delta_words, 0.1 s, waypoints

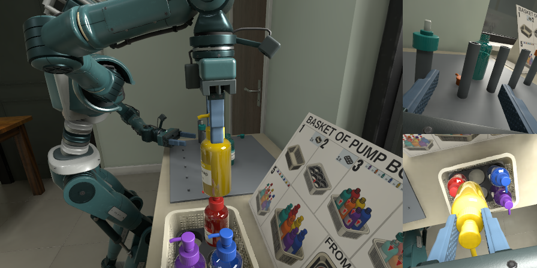R 18 130 370, 0 100 1, 9 1 -100, 31. L -70 346 901, 91 0 -42, -42 0 -91, 80. Base. Camera 1241, -1 34 94, 100 4 0

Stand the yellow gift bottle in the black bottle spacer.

R right 5 down 28 near 21 tipnear 1 cw 4 close 31 L right 0 tipaway 0
